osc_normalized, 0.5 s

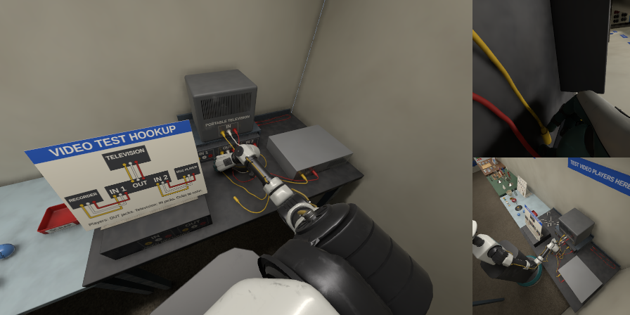R 554 -334 13, 68 -8 -73, 12 99 0, 10, tips 15 29 124, 15 64 125, 6 44 74, -10 40 66, -21 39 59. Base. Head -38 45. Camera 67 -55 669, 53 -43 -73, -62 -79 1

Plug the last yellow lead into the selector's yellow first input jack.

[0.002, 0.003, -0.010, 0.000, 0.000, 0.000, 0.98, -0.001, 0.042, 0.004, 0.002, -0.028, 0.000, 0.000, 0.000, 0.000, 0.000, 0.000, 0.000, 0.000, 0.000, 0.000, 0.000, 0.000, 0.000, 0.000, 0.000]
